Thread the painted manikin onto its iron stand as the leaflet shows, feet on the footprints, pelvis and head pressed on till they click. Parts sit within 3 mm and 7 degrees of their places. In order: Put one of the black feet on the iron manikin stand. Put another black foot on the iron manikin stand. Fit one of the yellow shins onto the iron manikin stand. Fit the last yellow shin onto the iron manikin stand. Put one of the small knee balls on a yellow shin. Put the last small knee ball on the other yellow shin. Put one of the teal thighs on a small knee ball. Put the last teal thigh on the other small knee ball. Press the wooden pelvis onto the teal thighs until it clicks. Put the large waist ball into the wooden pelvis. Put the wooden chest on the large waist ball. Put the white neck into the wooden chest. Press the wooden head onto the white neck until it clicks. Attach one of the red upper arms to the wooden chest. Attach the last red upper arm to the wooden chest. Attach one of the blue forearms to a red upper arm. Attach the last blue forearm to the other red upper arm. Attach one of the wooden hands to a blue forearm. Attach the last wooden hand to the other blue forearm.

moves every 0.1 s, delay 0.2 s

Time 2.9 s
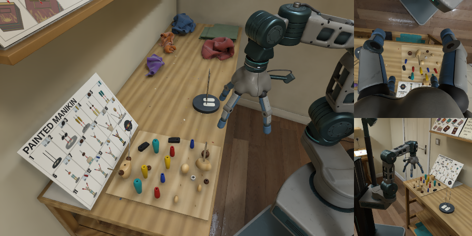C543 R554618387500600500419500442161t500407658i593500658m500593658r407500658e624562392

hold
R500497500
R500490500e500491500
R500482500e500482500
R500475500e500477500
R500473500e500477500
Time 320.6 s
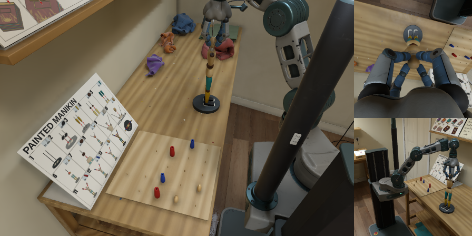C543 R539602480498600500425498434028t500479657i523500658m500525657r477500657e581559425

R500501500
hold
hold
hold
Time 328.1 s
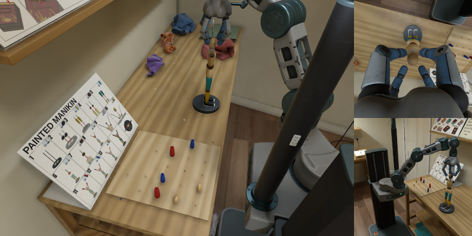C543 R538598480498600500425498434050t500466657i535500658m500534658r466500657e580561426

R500488482
R500495474
R498499465
R497500458i499500499m500498499r502500499
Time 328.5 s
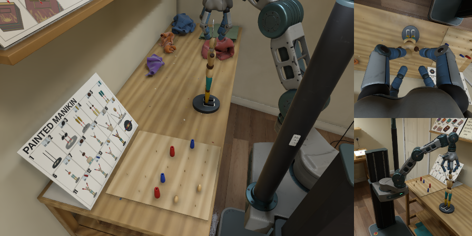C543 R538592472500600500425500434052t500464657i535500658m500535658r465500657e579558422

R496500455500500500500t500501500i500500499m500499500r501500500
R497499454
R499500457i501500500
R499501461i500500501
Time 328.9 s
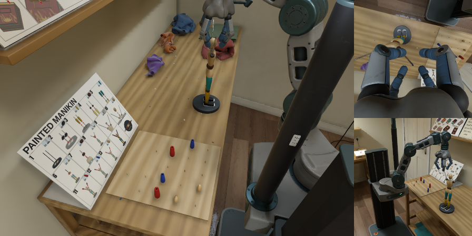C543 R537592456500600501425500434051t500465657i534500657m500534657r465500657e586552412

R495505465t500503499i495500499m500494498r505500498
R490509468t500499500i501500500m500499500r501500500
R484515471499501500500t500503499i495500498m500495498r505500498
R480520475499502500500t500501501i499500501m500500501r500500501
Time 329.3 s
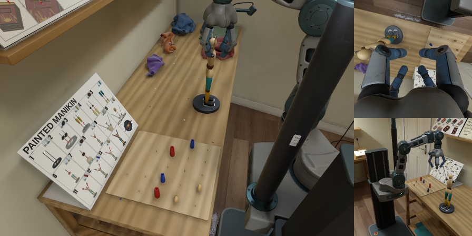C543 R535594440500600501425500434047t500466657i533500657m500532657r467500657e593548402

R477524474499502500500t500502499i496500499m500497499r503500499
R475527472500502500500t500502501i499500501m500500501r501500501
R474529470500502500500t500502499i497500499m500497499r503500499
R473530470500503500500t500502501i499500501m500499501r502500501
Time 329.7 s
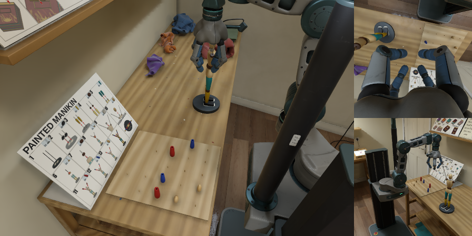C543 R527603429500600500423500436044t500468657i531500657m500530657r469500657e592548399

R472531471t500501500i497500500m500497500r502500500
R471533472500502501500t500504499i493500498m500493498r506500498
R472534473500503501500t500501500i499500500m500499500r501500500
R474536474500503501500t500504499i495500498m500495498r505500498
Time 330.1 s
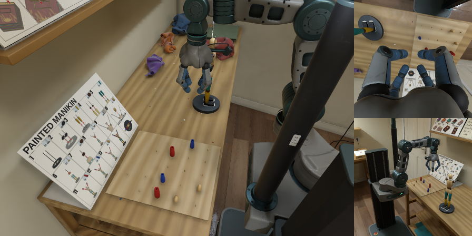C543 R514618414500600500421501439038t500470657i528500657m500527657r472500657e583549397

R477539476499502501500t500499501i501500501m500502501r498500501
R480541478499502500500t500503499i495500499m500495499r504500499
R484542480t500499501i501500501m500501501r499500501
R488542483500500501500t500504498i495500498m500495498r505500498
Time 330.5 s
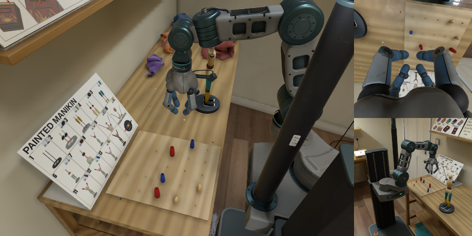C543 R505632405500600500419500442034t500472657i525500656m500525656r474500656e575551395

R492539488t500499501i501500501m500501501r499500501
R494537493t500504498i494500498m500495498r505500498
R494536495t500499501i501500501m500501501r499500501
R495535496t500504499i495500498m500495498r505500498
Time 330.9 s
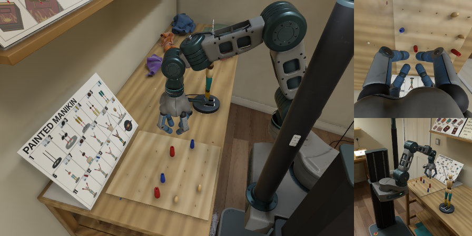C543 R500650399501600500419500442030t500474656i523500656m500523656r476500656e566554394

R497532497t500498501i502500501m500502501r498500501
R497529497t500499501i505500502m500505502r496500502
R497524497
R498520498
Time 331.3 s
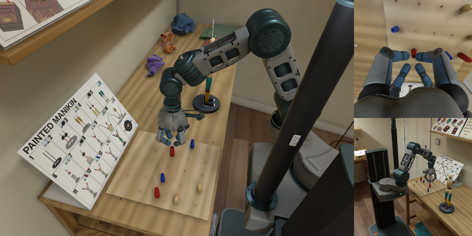C543 R498664397500600500419500442027t500475656i521500655m500521655r478500655e558558394

R500516499
R500515499
R500514499
R500513500
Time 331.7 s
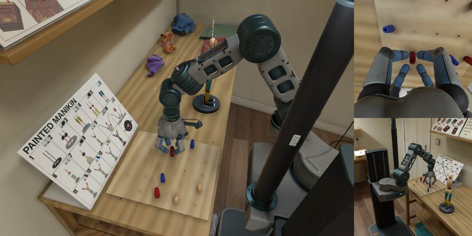C543 R497673396500600500419500442034t500474657i526500657m500526657r474500657e553562393

R500511501
R500509501
R500505500
R500502500
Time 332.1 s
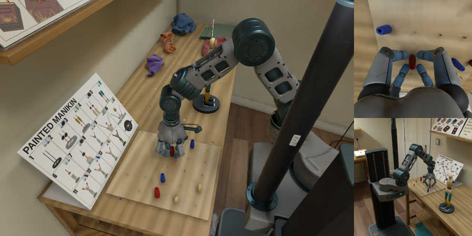C543 R497678396500600500419500442034t500474657i526500657m500526657r474500657e550564393

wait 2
Rt500504500i495500500m500495500r504500500
hold
Rt500504500i495500500r504500500
Rt500504500i495500500m500495500r505500500
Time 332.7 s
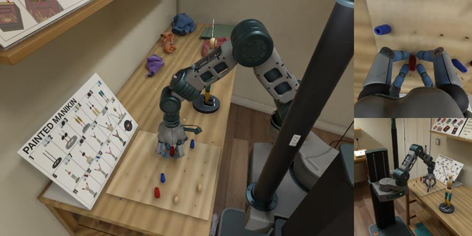C543 R497679396500600500419500442030t500475657i524500657m500525657r475500657e550565394

Rt500504500i495500500m500495500
Rt500504500i495500500r505500500
Rt500505500i495500500m500495500r505500500
Rt500500501i499500500m500495500r502500500
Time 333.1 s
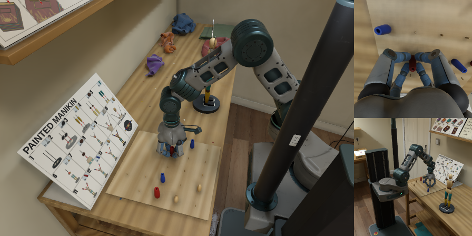C543 R497679396500600500419500442019t500481657i518500658m500518657r480500657e550565394

Rt500502499i495500498m500496498r504500498
Ri495500497m500496497
Rt500503498
hold
hold
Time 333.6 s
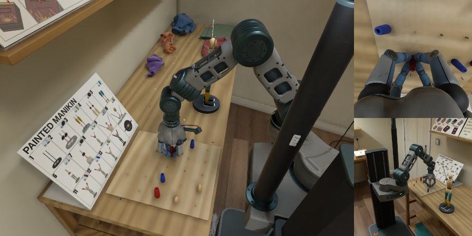C543 R497679396500600500419500442017t500481658i517500658m500517658r481500658e550565394

R500497500
R500494500r504500498
R500491499
R500490499
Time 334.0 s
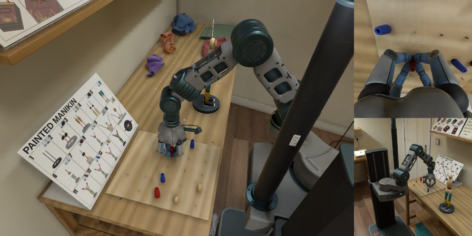C543 R497679396500600500419500442017t500482657i517500657m500517657r481500657e550565393

R501490500
R502490502
R503488504
R504484504500499500500
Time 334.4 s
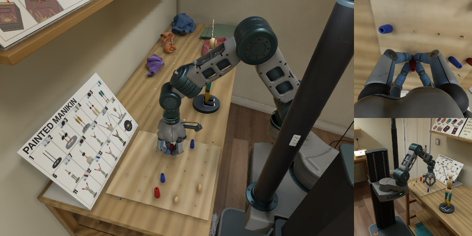C543 R497675396500600500419500442017t500482657i517500657m500517657r481500657e552563393

R506479506
R507475508
R508469511500499500500
R509464511500498499500
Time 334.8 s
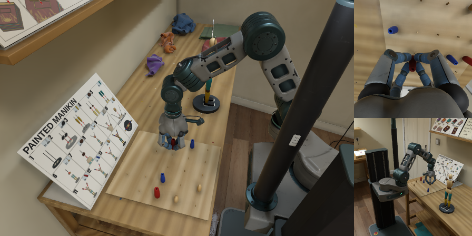C543 R499668398500600500419500441017t500482657i517500657m500517657r481500657e556560394

R510459510
R510456509500498500500
R511453509
R512452510500499499500
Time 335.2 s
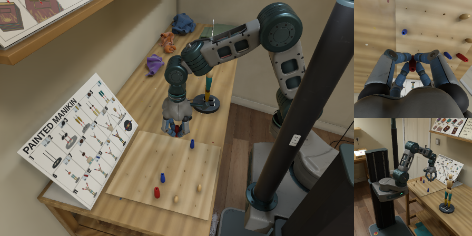C543 R502653402500600500420500440017t500482657i517500657m500517657r481500657e566555395

R511452510500498499500
R510454511
R511455512500498499500
R511456512
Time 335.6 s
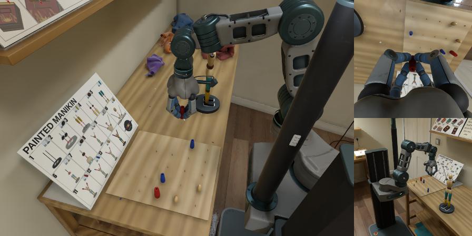C543 R507633406499600500422500438017t500482657i517500657m500517657r481500657e577550395

R512457511500498499500
R513459511
R512461511500499500500
R510464512500498500500
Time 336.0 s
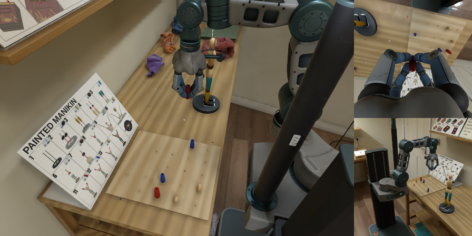C543 R512614411500600500423500436017t500482657i517500657m500517657r481500657e582549396

R511468514501498499500
R513471517503499499500
R515475520506500499500
R517479521508500499500
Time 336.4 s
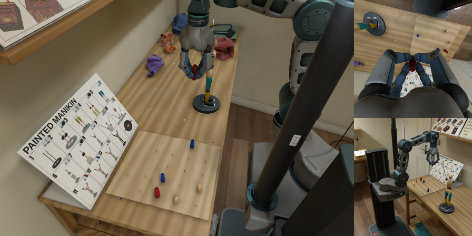C543 R517598416500600500425500434017t500482657i517500657m500517657r481500657e585548396

R517483522509500499500
R518485524509500499500
R518487525509500499500
R519487525509500499500
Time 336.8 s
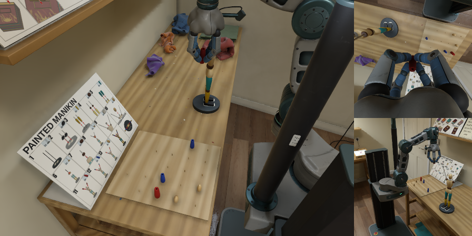C543 R524589426500599511425508434017t500482657i517500657m500517657r481500657e586548399

R518488524509500499500
R517489522509500499500
R514490520508500499500
R510491519508500499500
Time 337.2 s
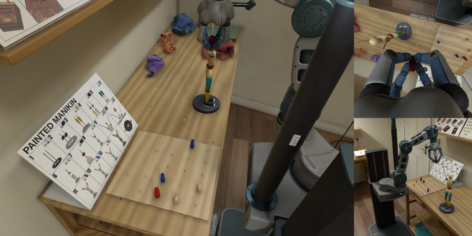C543 R531583437501597525425517436017t500482657i517500657m500517657r481500657e588549401

R507494520507500499500
R505497519506500500500
R504500517505500500500m500497499
R503501515505500499500
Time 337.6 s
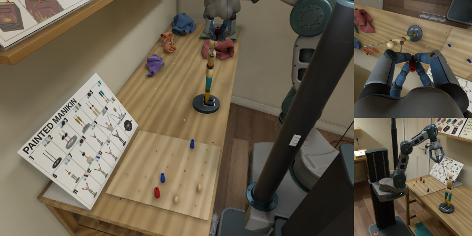C543 R536579446502593536425525438017t500482657i517500657m500517657r481500657e588549404

R501501513505500499500
R499502510504500500500
R500503506503500500500
R501504503
